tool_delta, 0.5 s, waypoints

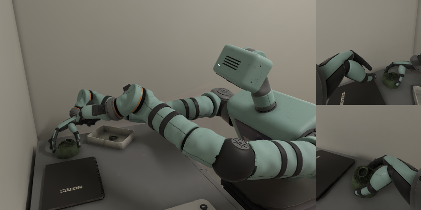R -320 435 777, 24 74 -62, -93 -1 -36, 67, tips 13 0 105, 18 78 106, 4 81 105. L -222 312 702, -45 74 50, 88 29 38, 4, tips 13 -27 105, 13 -52 105, 5 -37 62. Camera 460, 0 34 94, 100 0 0

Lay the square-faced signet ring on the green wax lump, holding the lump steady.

R497503499498499502486t500503501i500498500m500498500 L500499500500500500509t500509500i500492500m500500500
